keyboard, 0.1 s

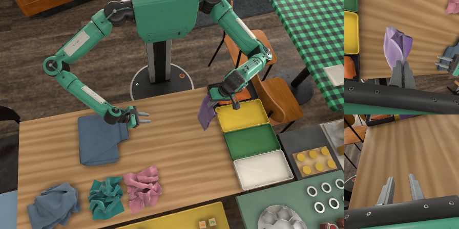R -97 1205 516, 80 57 19, 23 0 -97, 30. L 223 1019 512, -33 94 -8, -91 -33 -23, 3. Base. Camera 1293, 3 91 41, 100 -3 0

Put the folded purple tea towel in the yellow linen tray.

L> d4 w1 l2
